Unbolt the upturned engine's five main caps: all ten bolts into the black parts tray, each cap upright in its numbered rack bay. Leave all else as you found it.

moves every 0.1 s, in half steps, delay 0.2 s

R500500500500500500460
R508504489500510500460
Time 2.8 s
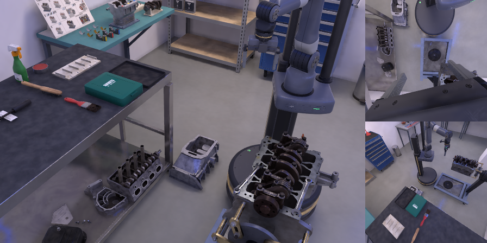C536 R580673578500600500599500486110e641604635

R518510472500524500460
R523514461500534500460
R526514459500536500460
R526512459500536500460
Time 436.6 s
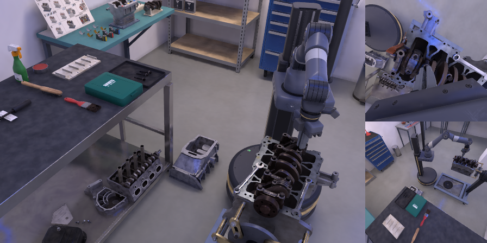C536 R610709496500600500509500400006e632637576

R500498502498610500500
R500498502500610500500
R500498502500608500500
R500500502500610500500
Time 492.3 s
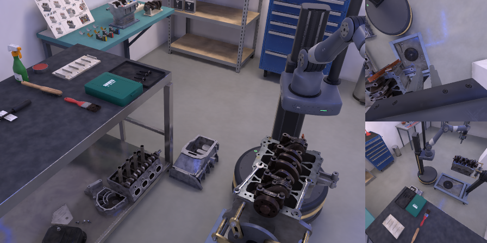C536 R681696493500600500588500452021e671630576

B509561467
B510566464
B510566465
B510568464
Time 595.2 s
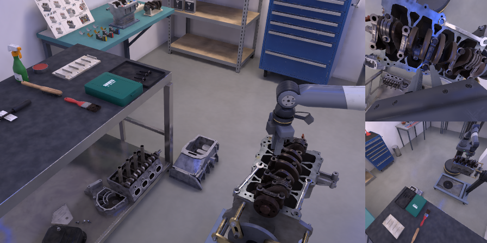C536 R584706486501600500495500400022e666635471

R502498500500610502500
R502498500500608500500
R502498500500610500500
R504498501500610500500
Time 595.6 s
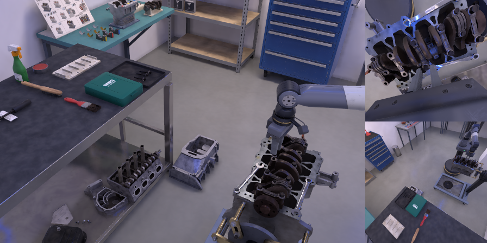C536 R584706486500600500424500435022e666634471

R504498501500610500500
R504498501500610500500
R504498501500608500500
R504498501500608500500
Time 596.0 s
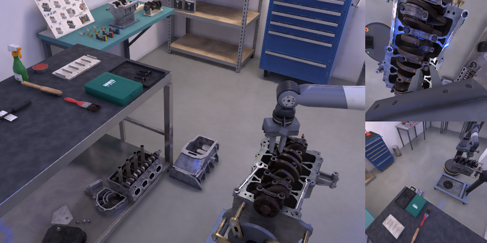C536 R584706486500600500402500522022e666634471

R504498501500610500500
R502498500500610500500
R502498500500610500500
R502498500500602500500
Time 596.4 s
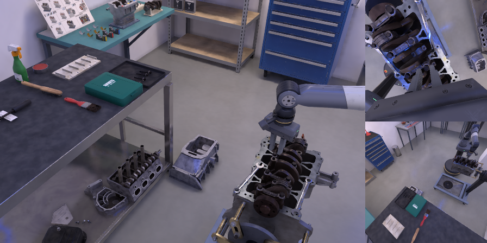C536 R584706486500600500441500580022e666634471

R504498501502564502500
R504498501502524502500
R504498501500504500500
hold
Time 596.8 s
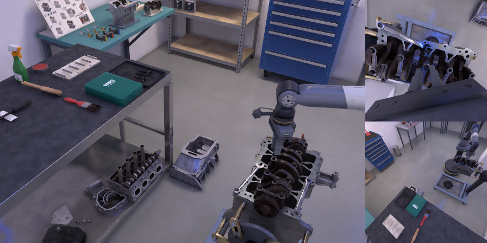C536 R584706486500600500496500600022e667634471

hold
hold
R502500502
R502504502
R502506502
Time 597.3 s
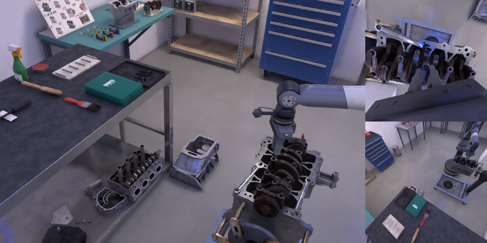C536 R584706486500600500496500600022e666634471

R502508502
R502510502
R502510500
R504510501
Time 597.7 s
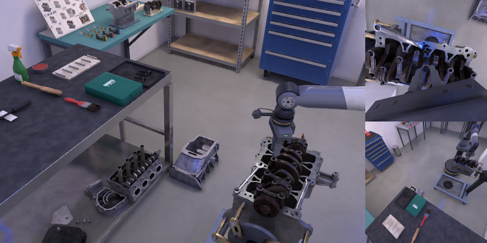C536 R584708486500600500496500600022e666635472

R504510501
hold
hold
hold
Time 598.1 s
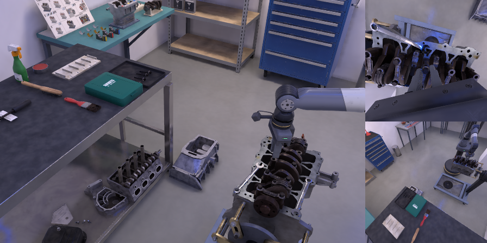C536 R584711486500600500496500600022e666635472

R502498500500500500478
hold
hold
hold
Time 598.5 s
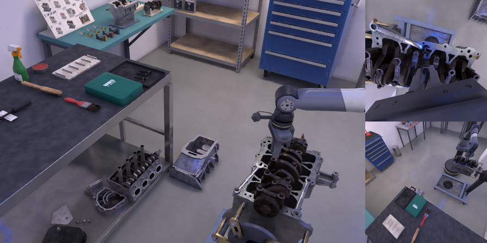C536 R584711486500600500496500600014e666635471

hold
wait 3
R504498503500484500500
R504498503500464500500
R504498503500434500500
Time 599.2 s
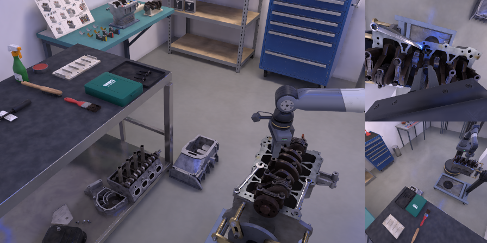C536 R584711486500600500488500599013e666635472

R504498503500406500500
R504496503500392500500
R503496504500390500500
R503496504500390500500
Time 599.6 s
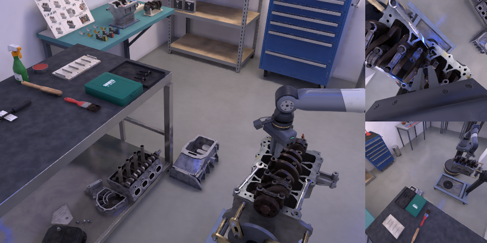C536 R584711486500600500427500569013e666635471

R503494504500390500500
R501494504500388500500
R501494504500388500500
R501494504500392502500
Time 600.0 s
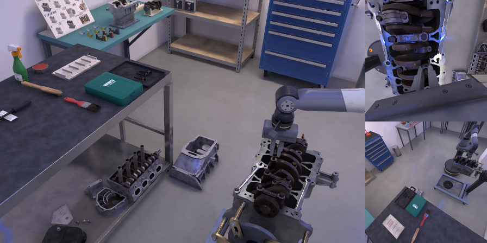C536 R584711486500600500400500504013e666635471

R501494506500390502500
R501494506500390500500
R499494506500390500500
R499492506500388502500
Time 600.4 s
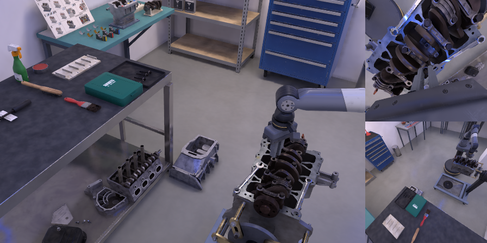C536 R584711486501600500428500431013e666635472

R499492504500388502500
R499492504502388502500
R499492504500388502500
R500492502500388502500
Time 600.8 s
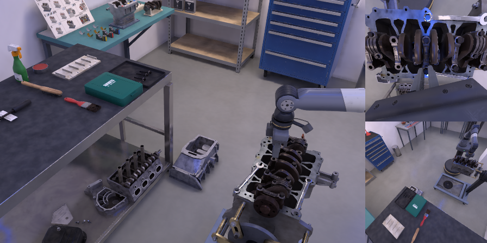C536 R584711486501600500501500400013e666635472

R500492502500392502500
R500490502500390502500
R500490502500390502500
R500490500500392502500
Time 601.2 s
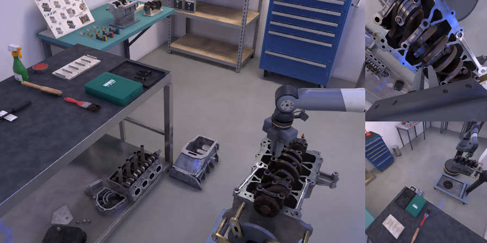C536 R584710486501600500581499441013e666635472

R502490500498390502500
R502492500498388502500
R502496502500390502500
R502496502500390500500
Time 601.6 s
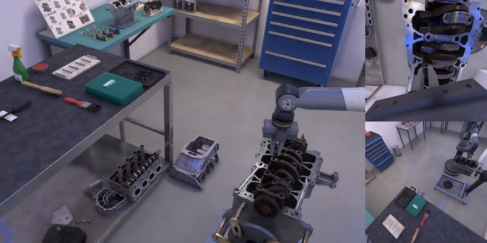C536 R584709486500600500600500508013e666635472

R502496500500392500500
R502498500500392500500
R504498501500398500500
R504498501500436500500
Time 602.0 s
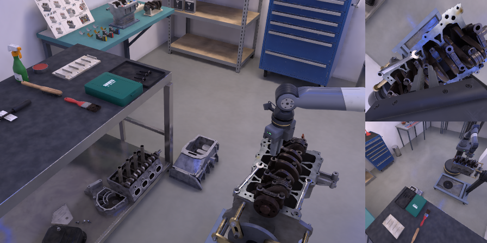C536 R584709486500600500562500578013e666635472

R504498501500476500500
hold
hold
hold
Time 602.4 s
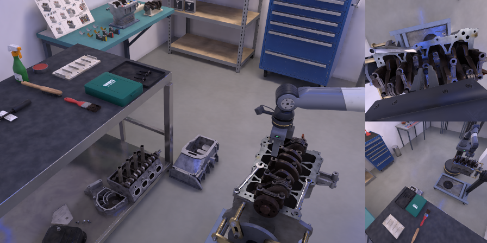C536 R584709486500600500537500593013e666635472

hold
R504484503
R504472503
R504460503
R504454501
R504446501
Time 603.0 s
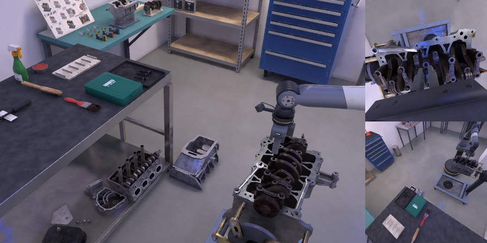C536 R584703486500600500537500593013e667634472

R504440501
R504430501
R502426498
R502452498
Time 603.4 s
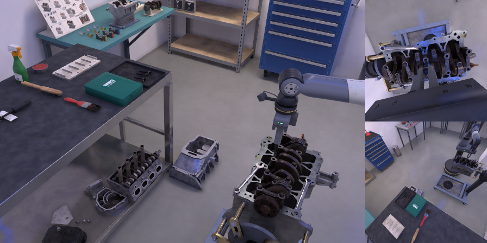C536 R584692486500600500537500593013e667633471

hold
hold
hold
R504498501
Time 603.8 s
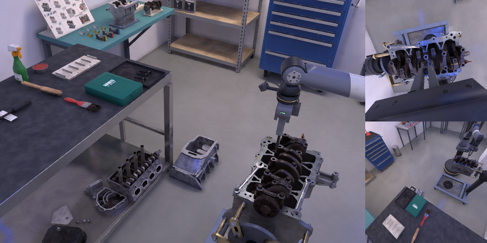C536 R584686486501600500537500593013e667634471

B500495500
B500485499
B499475499
B499465498
B499456498
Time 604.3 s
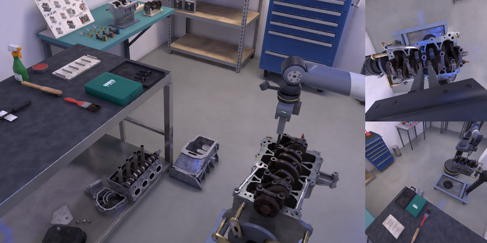C536 R587686491501600500538499593013e670633477

B499448498
B499441497
B499436497
B499434497
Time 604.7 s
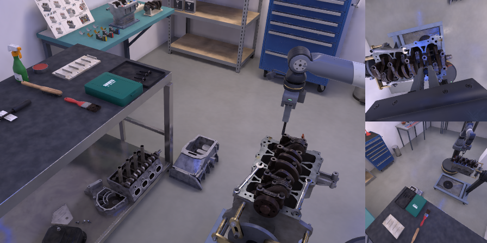C536 R597686512501600500538499592013e680633496

B498433497
B498432497
B499434497
B499438497
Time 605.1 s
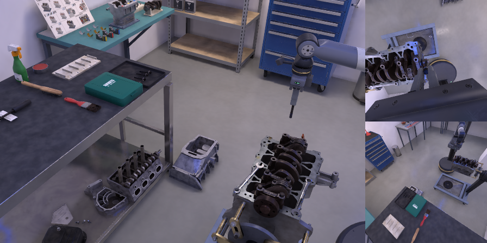C536 R613686543500600500539500592013e694634523

B499443497
B499449497
B499457498
B499466498
